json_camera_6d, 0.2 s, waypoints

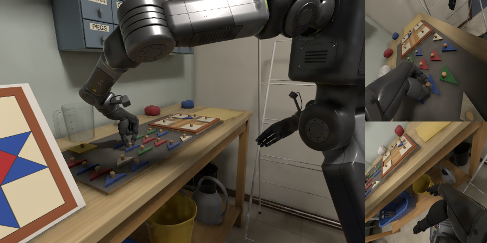R 358 74 913, -71 58 -40, -36 20 91, 96, tips 15 -12 123, 21 106 124, 4 106 125, -13 107 122, -28 104 102. L -187 75 771, 1 97 26, -53 23 -82, 1, tips 15 -34 124, 16 -58 126, 7 -44 70, -9 -40 62, -21 -39 56. Base. Camera 305, -1 -97 -26
{"right": {"position": [0.358, 0.074, 0.913], "rotation": [-0.610, -0.789, -0.069, -0.358, 0.197, 0.913], "gripper": 0.096, "thumb": [0.015, -0.012, 0.123], "index": [0.021, 0.106, 0.124], "middle": [0.004, 0.106, 0.125], "ring": [-0.013, 0.107, 0.122], "little": [-0.028, 0.104, 0.102]}, "left": {"position": [-0.187, 0.075, 0.771], "rotation": [0.850, 0.128, -0.510, -0.526, 0.228, -0.819], "gripper": 0.001, "thumb": [0.015, -0.034, 0.124], "index": [0.016, -0.058, 0.126], "middle": [0.007, -0.044, 0.070], "ring": [-0.009, -0.040, 0.062], "little": [-0.021, -0.039, 0.056]}, "base": [0.000, 0.000, 0.000]}

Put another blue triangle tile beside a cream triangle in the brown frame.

{"right": {"position": [0.359, 0.073, 0.913], "rotation": [-0.610, -0.789, -0.068, -0.358, 0.198, 0.913], "gripper": 0.096, "thumb": [0.015, -0.012, 0.123], "index": [0.021, 0.106, 0.124], "middle": [0.004, 0.106, 0.125], "ring": [-0.013, 0.107, 0.122], "little": [-0.028, 0.104, 0.102]}, "left": {"position": [-0.187, 0.075, 0.771], "rotation": [0.849, 0.127, -0.512, -0.527, 0.232, -0.817], "gripper": 0.000, "thumb": [0.015, -0.039, 0.123], "index": [0.017, -0.053, 0.125], "middle": [0.007, -0.044, 0.069], "ring": [-0.010, -0.041, 0.061], "little": [-0.021, -0.040, 0.055]}, "base": [0.000, 0.000, 0.000]}
